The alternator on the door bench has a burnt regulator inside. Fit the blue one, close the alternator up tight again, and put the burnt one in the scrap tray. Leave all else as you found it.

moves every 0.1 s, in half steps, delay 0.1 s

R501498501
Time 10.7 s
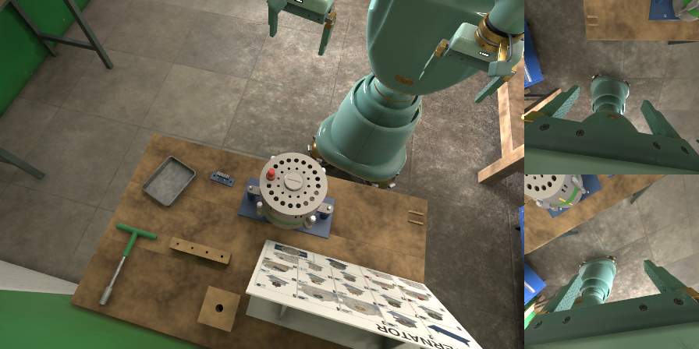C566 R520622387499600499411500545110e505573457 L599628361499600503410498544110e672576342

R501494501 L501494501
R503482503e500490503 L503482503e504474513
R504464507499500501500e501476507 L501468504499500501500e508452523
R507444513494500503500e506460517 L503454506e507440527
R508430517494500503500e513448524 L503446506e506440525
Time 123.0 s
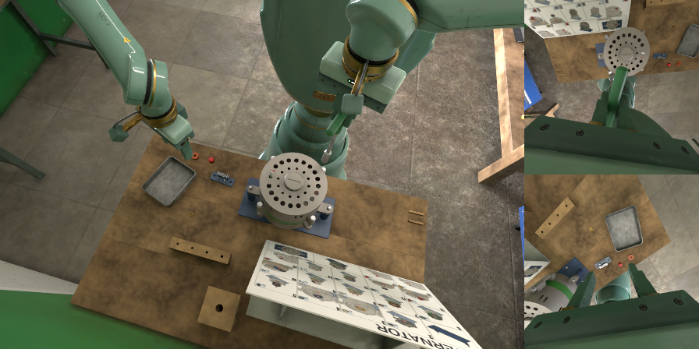C566 R453650333499600499422500563058e413578390 L533611329501600503422499562014e605540317

L475500509500612500500
L477498508500612500500
L478498507500612500500
L478500507500612500500
L478502507500612500500
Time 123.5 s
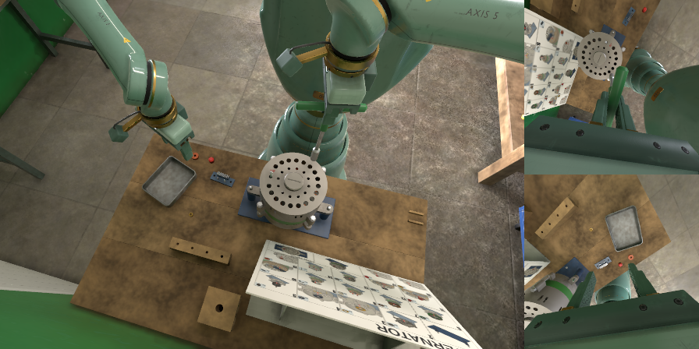C566 R453651333499600499422500563058e413578390 L530611331503600501512498599014e600553310

L478500509500612500500
L478500509500612500500
L479500508500612500500
L478500507500612500500
L478498507500612500500
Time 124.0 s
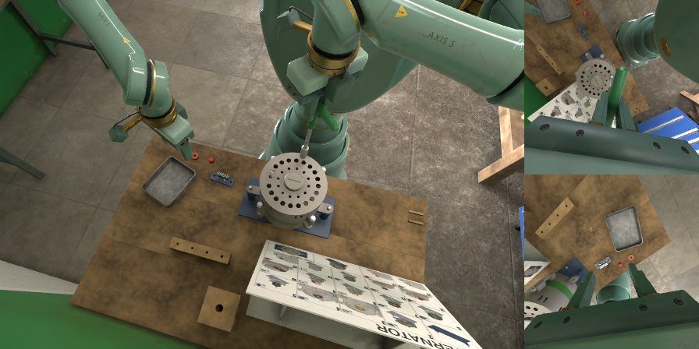C566 R453651333499600499422500563058e413578390 L526611331503600498590498543014e592566306

L478498507500614500500e466556498
L478498507500614500500
L478500507500612500500e472534504
L478500509500612500500e475512506
L478500509500612500500e478502507
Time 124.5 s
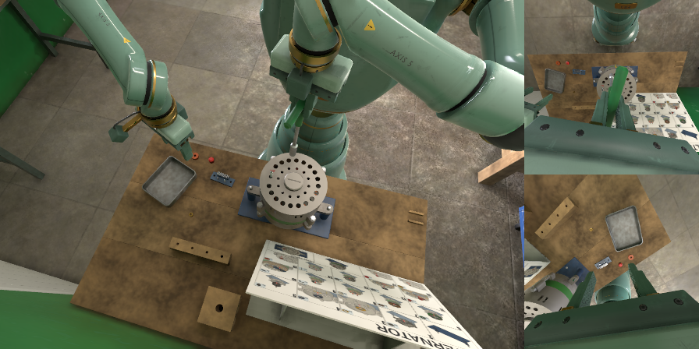C566 R453651333499600499422500563058e413578390 L520611329501600497584498445014e583578306

L479498508500612500500e478502507
L479498508501610502500e483498506
L479498508501612502500e481500507
L478498507500606500500e479502508
L482500505500594500500e481504507
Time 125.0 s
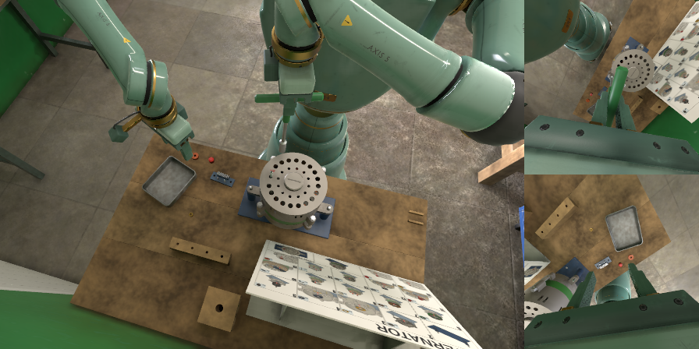C566 R453650333499600499422500563058e413578390 L511611330498600498498498400014e577578308

L486498504500570500500e489500505
L492498503500546500500e497494502
L498498501500522500500
hold
L501498502
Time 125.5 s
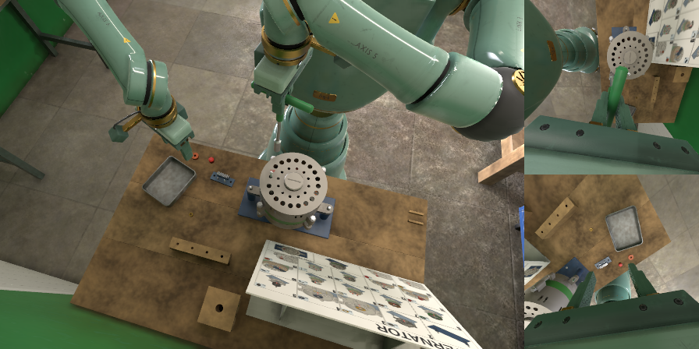C566 R453651333499600499422500563058e413578390 L507612331498600499453498412014e574578310

hold
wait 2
L498506501501488502500
L495514503501476502500
L495524503500472500500
L495528503498472501500
